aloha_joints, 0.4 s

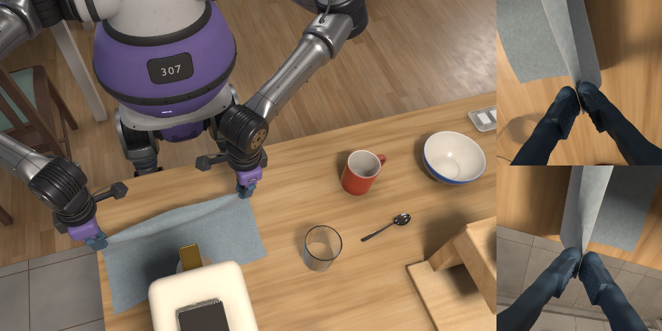R joints 97 37 -98 82 -87 83 -51, 587 -232 1030, 9 1 -100, 99 9 10, 2. L joints 106 18 -111 81 -74 75 -27, 555 89 1029, 6 -2 -100, -99 -9 -5, 2. Torso joints 282. Camera 982 -27 1855, -50 15 -85, 28 96 0
[1.848, 0.322, -1.933, 1.405, -1.298, 1.310, -0.468, 0.02, 1.693, 0.644, -1.706, 1.423, -1.524, 1.451, -0.884, 0.02, 0.282]

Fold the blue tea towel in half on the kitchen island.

[1.780, 0.268, -1.939, 1.232, -1.332, 1.279, -0.569, 0.00, 1.642, 0.554, -1.707, 1.245, -1.560, 1.386, -0.964, 0.05, 0.282]
